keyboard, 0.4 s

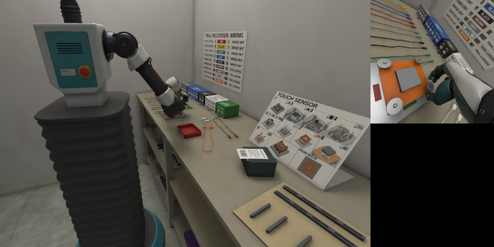R -37 458 1323, 4 100 7, 46 -8 88, 31, tips 13 24 124, 24 70 126, 6 70 126, -10 40 66, -21 39 60. Base. Camera 534, 0 41 91, 100 1 0

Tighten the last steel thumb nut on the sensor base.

> d1 f1 w1 thumb 1 1 1
